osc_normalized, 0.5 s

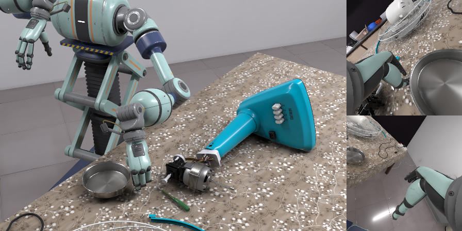R 451 51 282, 0 0 -100, 100 0 0, 96, tips 15 -12 123, 21 106 124, 4 106 125, -13 107 122. L 630 517 31, 0 0 -100, -73 -68 0, 5, tips 15 -32 125, 16 -60 125, 6 -44 74, -10 -40 66. Camera 1455 1002 877, -77 -34 -53, -41 91 1

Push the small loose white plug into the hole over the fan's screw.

[0.000, 0.000, 0.000, 0.000, 0.000, 0.000, -1.00, 0.000, 0.000, 0.000, 0.000, 0.000, 0.000, 0.000, 0.000, 0.000, 0.000, 0.000, 0.000, 0.004, 0.000, -0.051, 0.000, 0.000, 0.000, 0.90, 0.000, 0.000, 0.000, 0.000, 0.000, 0.000, 0.000, 0.000, 0.000, 0.000, 0.000, 0.000]
